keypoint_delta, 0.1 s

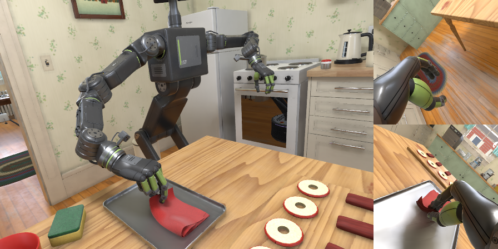R -103 346 495, 34 93 -12, 88 -36 -31, 1, tips 16 34 126, 24 50 126, 7 50 127, -10 42 57, -22 42 51. L 361 231 1144, 1 100 0, -49 0 87, 47, tips 15 -16 124, 24 -78 125, 6 -78 125, -10 -40 66, -21 -39 59. Camera 383, -3 31 95, 99 10 0

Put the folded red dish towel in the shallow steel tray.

R500500500469513511532488489t499482499i501524501m500523499r500498508l501498508 L500500500498500504502500496t500501499i500500500m500500500r500500500l501500499
